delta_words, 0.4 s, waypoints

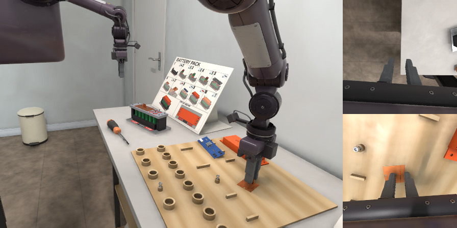R 235 360 528, 0 100 0, 73 0 69, 17. L -248 217 1171, 0 100 0, 35 0 -94, 23. Base. Camera 389, 2 34 94, 100 -5 0

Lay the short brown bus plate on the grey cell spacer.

R right 0 close 14 L right 0 B500500500
